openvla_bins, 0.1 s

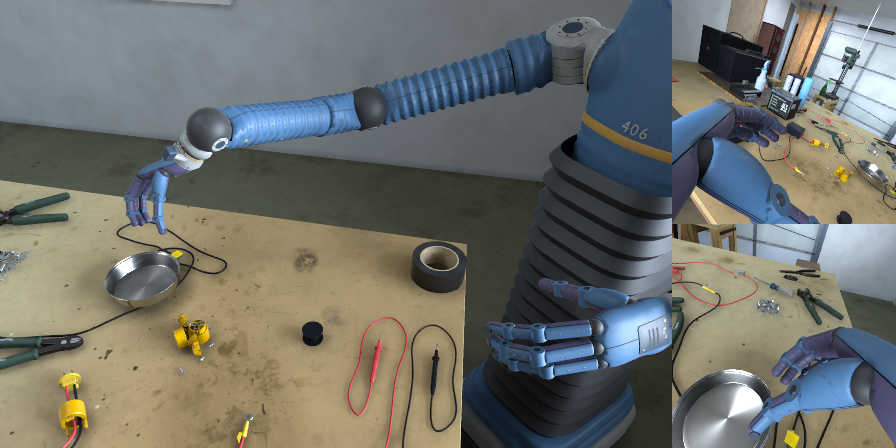R -383 -1 1033, -19 97 14, -89 -23 39, 53, tips 15 8 144, 23 75 142, 6 75 142, -10 76 137. L 233 104 618, -70 -4 72, 68 -34 64, 116, tips 15 27 139, 23 -111 142, 6 -111 142, -11 -111 137. Camera 749, 0 -80 -60

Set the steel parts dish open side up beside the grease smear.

115 138 130 131 132 126 115 128 128 128 128 128 128 128 128 128 128 128 128 128 128 128 128 128 128 255 128 128 128 128 128 128 128 128 128 128 128 128
